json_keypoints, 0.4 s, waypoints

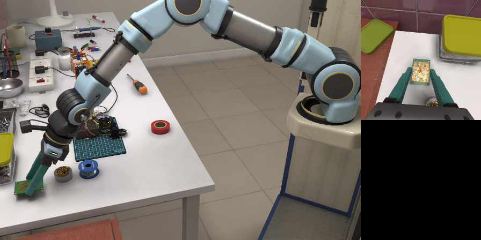R 613 -754 32, 40 -40 -82, -71 -71 -1, 49. Camera 1126 -53 685, -76 -40 -51, -47 89 0
{"arm": {"points": [565.0, -706.6, 130.5, 637.8, -730.0, 31.8, 589.1, -778.6, 31.4]}}

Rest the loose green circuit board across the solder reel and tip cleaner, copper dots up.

{"arm": {"points": [520.5, -686.5, 181.4, 588.0, -712.1, 81.1, 546.3, -753.6, 80.9]}}
